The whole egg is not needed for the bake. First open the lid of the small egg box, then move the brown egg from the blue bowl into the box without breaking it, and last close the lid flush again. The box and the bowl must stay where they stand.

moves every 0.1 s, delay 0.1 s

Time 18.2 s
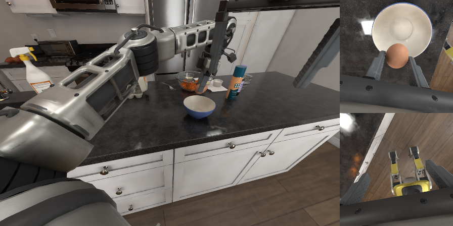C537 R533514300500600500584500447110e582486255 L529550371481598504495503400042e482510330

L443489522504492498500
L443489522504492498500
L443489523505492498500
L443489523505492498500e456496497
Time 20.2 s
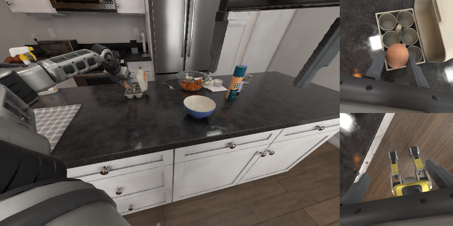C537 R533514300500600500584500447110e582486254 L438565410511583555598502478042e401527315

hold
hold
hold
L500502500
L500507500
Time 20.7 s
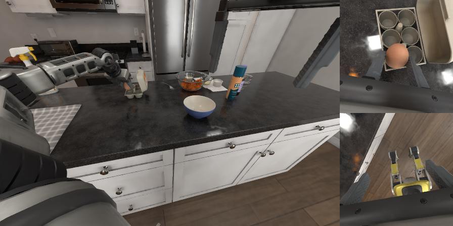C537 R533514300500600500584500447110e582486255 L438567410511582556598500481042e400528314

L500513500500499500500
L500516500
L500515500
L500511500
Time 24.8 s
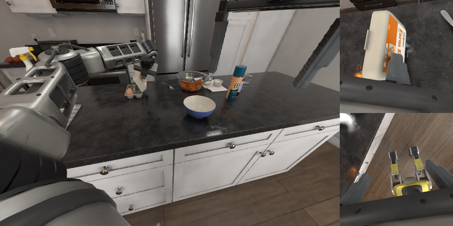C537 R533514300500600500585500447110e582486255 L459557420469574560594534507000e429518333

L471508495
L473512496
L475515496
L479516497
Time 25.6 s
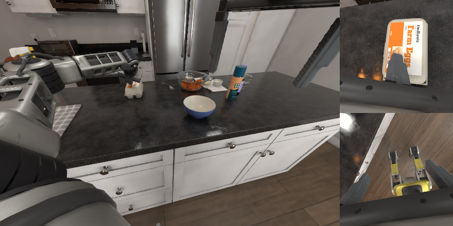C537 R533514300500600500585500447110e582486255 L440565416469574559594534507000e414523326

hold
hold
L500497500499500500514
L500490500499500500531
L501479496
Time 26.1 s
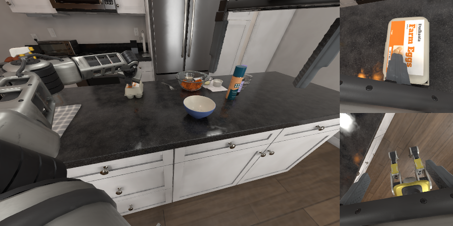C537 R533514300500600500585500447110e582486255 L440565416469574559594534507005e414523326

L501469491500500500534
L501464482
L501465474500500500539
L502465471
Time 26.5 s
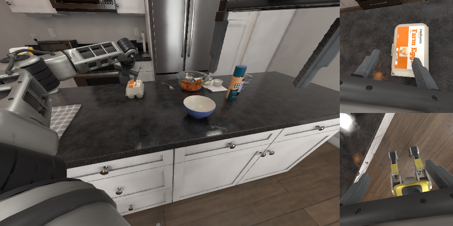C537 R533514300500600500584500447110e582486255 L440553412469575559594534506065e412521324

L502467472500499500516
L502476479
L501486487
L500495495500500500500
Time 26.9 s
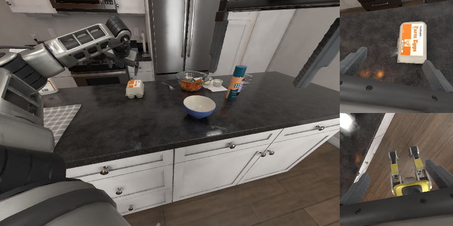C537 R533514300500600500584500447110e582486255 L441540400469574559594534507110e408520321

L500499499
L500500500
hold
hold
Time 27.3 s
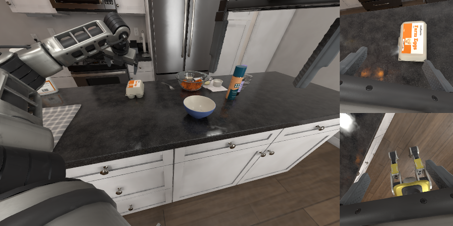C537 R533514300500600500585500447110e582486255 L441538399469574559594534507110e407520320

hold
hold
hold
hold
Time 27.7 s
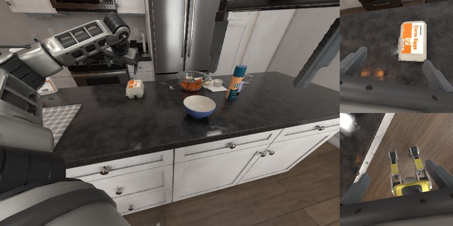C537 R533514300500600500585500447110e582486255 L441538399469574559594534507110e407520320

hold
hold
hold
hold
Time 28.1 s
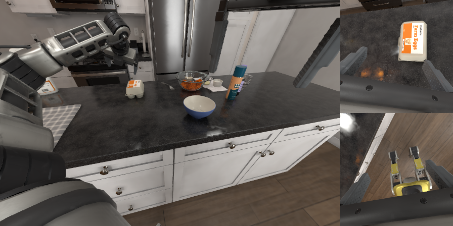C537 R533514300500600500585500447110e582486255 L441538399469574559594534507110e407520320

done
